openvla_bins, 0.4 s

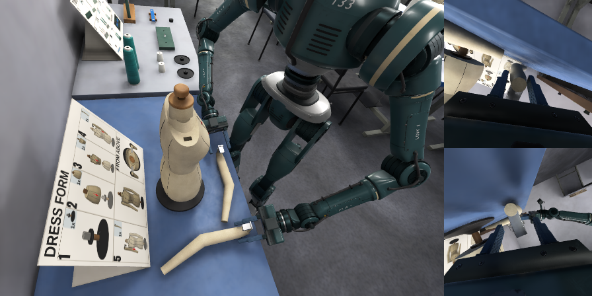R -9 2 823, 28 94 -22, 96 -25 12, 62. L 55 259 655, -97 25 1, 22 89 -39, 40. Base. Camera 704, 16 -60 -78

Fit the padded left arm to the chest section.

128 128 128 128 128 128 144 130 119 117 128 133 124 69 128 128 128
